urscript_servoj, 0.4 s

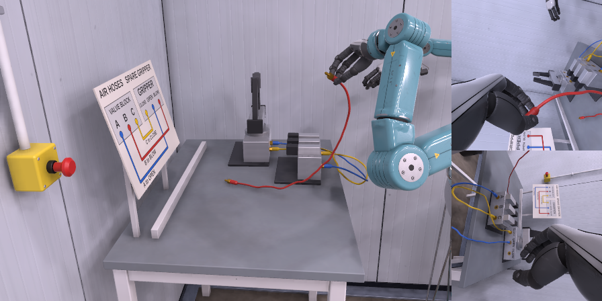R joints 75 96 -58 127 93 -39 -41, 456 -356 1146, 62 -17 -76, 42 90 14, 26, tips 15 26 124, 21 68 126, 4 67 125. L joints 68 49 0 129 79 -97 -15, 429 261 1300, 67 4 -74, -42 85 -33, 10, tips 15 -35 124, 21 -60 125, 4 -59 124. Torso joints 334. Base. Camera 155 1308 1520, 47 -81 -36, -87 -49 -5
servoj([1.3140, 1.6796, -1.0178, 2.2202, 1.6252, -0.6878, -0.7230]) # right
rq_move(185) # right
set_thumb([0.015, 0.026, 0.124]) # right
set_index([0.021, 0.068, 0.126]) # right
set_middle([0.004, 0.067, 0.125]) # right
servoj([1.1848, 0.8507, -0.0007, 2.2597, 1.3841, -1.6934, -0.2592]) # left
rq_move(229) # left
set_thumb([0.015, -0.035, 0.124]) # left
set_index([0.021, -0.060, 0.125]) # left
set_middle([0.004, -0.059, 0.124]) # left
set_torso([0.334])
set_base([0.000, 0.000, 0.0000])

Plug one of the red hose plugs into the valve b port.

servoj([1.3142, 1.6846, -1.0184, 2.2216, 1.6302, -0.6857, -0.7270]) # right
servoj([1.1899, 0.8506, -0.0025, 2.2617, 1.3863, -1.6959, -0.2544]) # left
rq_move(255) # left
set_thumb([0.017, -0.048, 0.119]) # left
set_index([0.021, -0.050, 0.122]) # left
set_middle([0.004, -0.057, 0.123]) # left
set_base([-0.009, -0.006, -0.0026])
